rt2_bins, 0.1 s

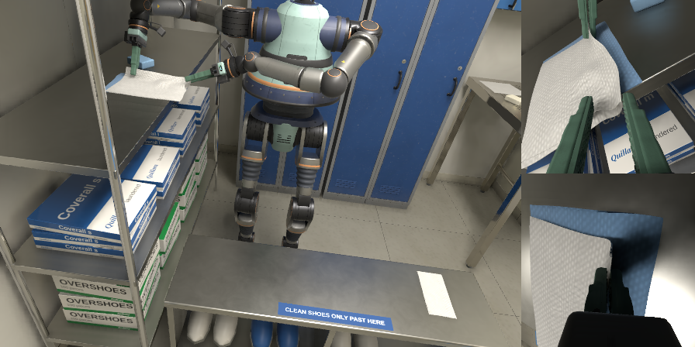R 197 -564 1074, 50 0 -87, -87 0 -50, 2. L 199 -359 1075, 0 -93 -38, -90 16 -41, 30. Camera 1379 -42 1541, -82 -2 -58, -10 99 9

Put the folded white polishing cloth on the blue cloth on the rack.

0 128 128 128 128 128 128 255 132 142 134 129 130 130 102
